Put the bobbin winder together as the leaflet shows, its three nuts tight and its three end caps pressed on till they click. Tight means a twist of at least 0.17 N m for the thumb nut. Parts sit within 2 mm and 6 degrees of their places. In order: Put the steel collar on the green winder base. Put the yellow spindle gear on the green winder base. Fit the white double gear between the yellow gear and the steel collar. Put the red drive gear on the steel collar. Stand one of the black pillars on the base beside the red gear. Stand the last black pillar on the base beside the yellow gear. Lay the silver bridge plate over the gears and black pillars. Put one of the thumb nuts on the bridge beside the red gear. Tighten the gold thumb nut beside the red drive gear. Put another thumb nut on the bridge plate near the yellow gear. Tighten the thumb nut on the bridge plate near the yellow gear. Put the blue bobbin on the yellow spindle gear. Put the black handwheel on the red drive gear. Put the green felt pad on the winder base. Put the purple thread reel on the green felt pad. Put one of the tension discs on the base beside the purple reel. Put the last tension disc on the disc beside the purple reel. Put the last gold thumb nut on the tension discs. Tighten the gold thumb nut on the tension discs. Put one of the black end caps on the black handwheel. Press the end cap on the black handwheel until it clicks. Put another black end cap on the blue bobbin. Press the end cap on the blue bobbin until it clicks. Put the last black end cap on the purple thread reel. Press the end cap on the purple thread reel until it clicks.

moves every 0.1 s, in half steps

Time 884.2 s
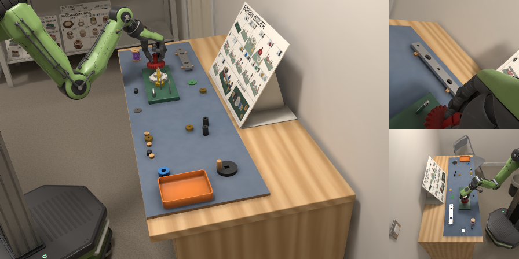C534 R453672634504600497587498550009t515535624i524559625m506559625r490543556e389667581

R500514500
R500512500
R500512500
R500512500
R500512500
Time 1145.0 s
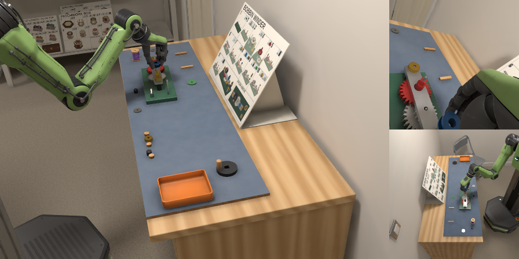C534 R457666611503600502564497576020t515527625i524563626m506561625r490543556e396661554

R500512500
R500512500
R500512500
R500510500
R500506500
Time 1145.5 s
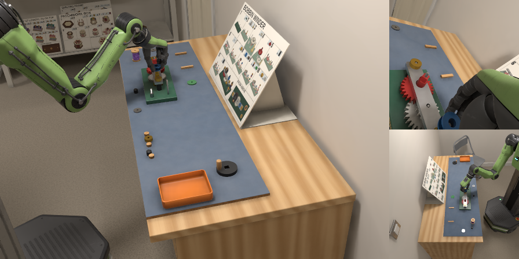C534 R457669611503600502565497576020t515527625i524563626m506561625r490543556e395662553

hold
R500502500
hold
hold
R498502501
R499502498
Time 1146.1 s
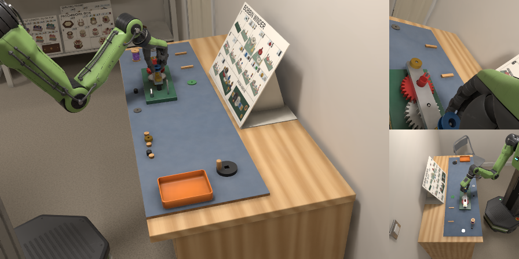C534 R457669611503600502565497576020t515527625i524563626m506561625r490543556e395662553

R499502498
hold
R501502502
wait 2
R501500502
R501502502
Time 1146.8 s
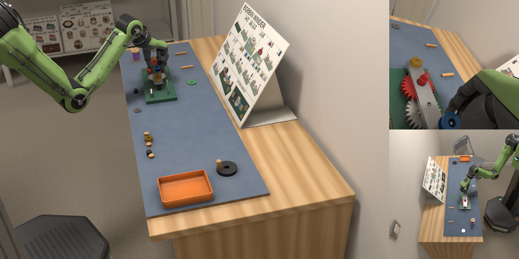C534 R457670611503600501565497576020t515527625i524563626m506561625r490543556e395662553

R500506500
R499510498
R499512498
R500512500
R500512500
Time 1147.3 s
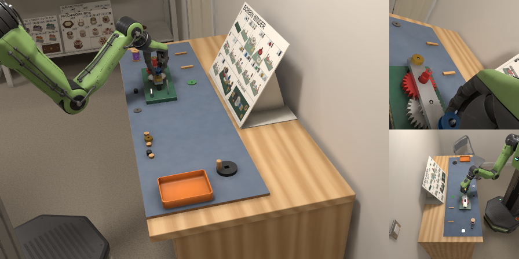C534 R457672611503600501565497576020t515527625i524563626m506561625r490543556e394663552

R500508500
hold
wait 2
Rt501509498i499493498
R500500500t501504499i499497499m500499499
Rt500499500i500501500m500501500
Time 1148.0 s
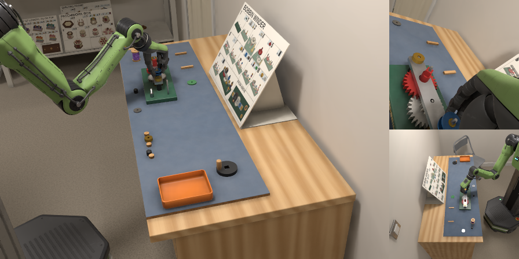C534 R457673611503600501565497576021t515526625i524563626m506562625r490543556e393663551

R500496500t500498500i500502500m500502500
R500482500501502502500t500497500i500503500m500503500
R502466495t500496500i500504500m500504500
R511454471500510500500t500493500i500509500m500510500r500499503
R518454448498520501500t500496500i500507500r500499505
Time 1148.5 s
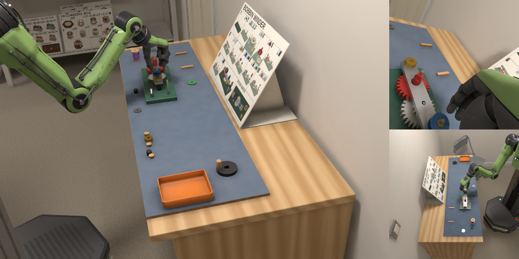C534 R459666607503600501569497573036t515520625i524571626m506570625r490542558e396662552

R521470440499524503500r500499505
R520488442499524503500t500501500r500499505
R517498446500522500500r500499505
R518498448500522500500r500499504
R519500447498522501500
